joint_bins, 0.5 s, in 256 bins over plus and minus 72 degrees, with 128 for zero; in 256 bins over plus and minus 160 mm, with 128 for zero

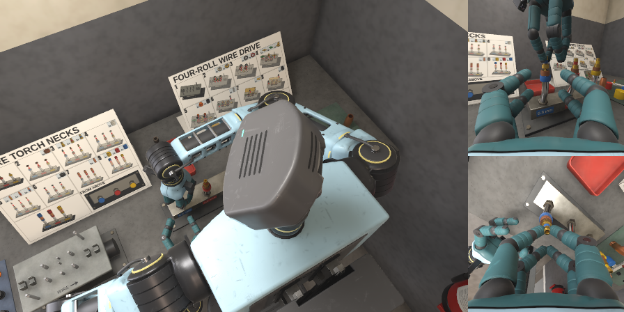R joints 74 -6 -86 89 -106 97 -34, 339 116 167, 0 -5 -100, 61 -79 4, 4, tips 19 -8 131, 19 12 131, -19 6 130, -19 -4 130. L joints 29 55 -121 112 -101 -91 -141, 290 151 120, 90 -38 22, -39 -92 0, 42, tips 19 29 131, 19 -30 132, -19 -29 131, -19 29 131. Torso joints 780. Base. Camera -88 165 1079, 45 -23 -86, -49 -87 -2

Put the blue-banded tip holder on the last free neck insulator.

126 125 130 124 127 130 163 0 128 128 128 128 128 128 128 128 128 128 128 128 128 128 128 128 128 128 128 96 128 128 128 128 128 128 128 128 128 128 128 128 128 128 128 128
